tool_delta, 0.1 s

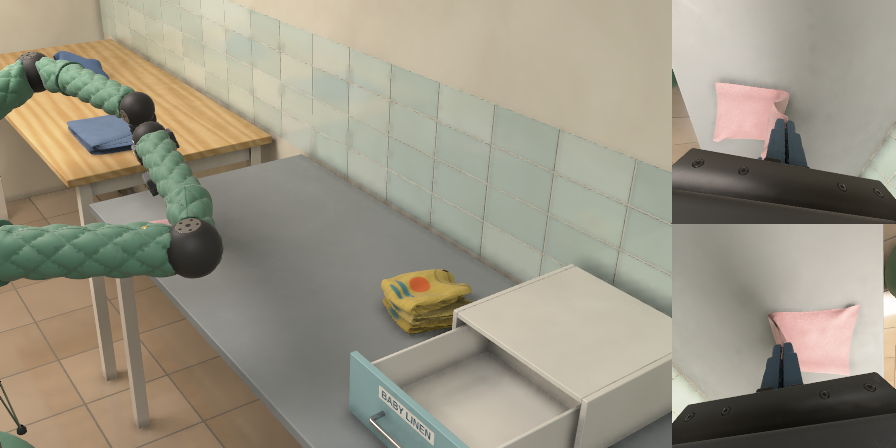R -395 919 1921, 24 95 20, -85 31 -42, 3. L -438 886 2025, 31 95 7, 85 -31 42, 2. Base. Camera 1020, 0 45 89, 100 -1 0

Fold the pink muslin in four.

R500500498501500500498 L500500500500500500498 B500500500
